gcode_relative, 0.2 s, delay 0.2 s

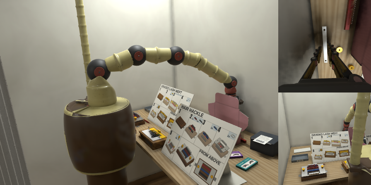R 860 29 46, 7 1 -100, -97 -22 -7, 22. Base. Camera 31 -1217 662, 17 95 -25, 98 -20 -9

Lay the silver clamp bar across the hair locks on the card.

G91 G1 X0.5 Y0.4 Z-6.9
